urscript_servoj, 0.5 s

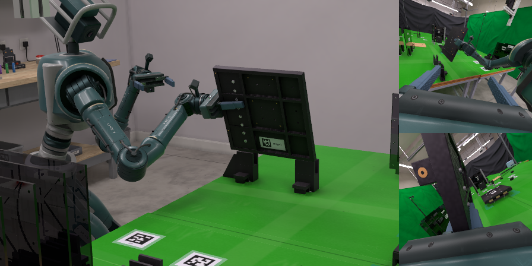R joints 29 46 -27 123 -35 -88 -96, 520 -405 1098, 71 -69 12, -62 -70 -35, 18. L joints 12 11 9 142 -89 85 -25, 325 75 1086, 21 -97 -7, -98 -21 -2, 110. Torso joints 355. Camera 32 -2236 1475, 18 95 -24, 98 -20 -3
servoj([0.5073, 0.8088, -0.4631, 2.1400, -0.6147, -1.5290, -1.6761]) # right
rq_move(213) # right
servoj([0.2168, 0.1970, 0.1507, 2.4765, -1.5556, 1.4827, -0.4402]) # left
rq_move(0) # left
set_torso([0.355])

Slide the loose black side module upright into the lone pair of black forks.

servoj([0.8103, 0.5246, -0.7678, 1.8251, -0.8487, -1.5923, -1.9856]) # right
rq_move(255) # right
servoj([0.2155, 0.1970, 0.1527, 2.4776, -1.5526, 1.4830, -0.4414]) # left
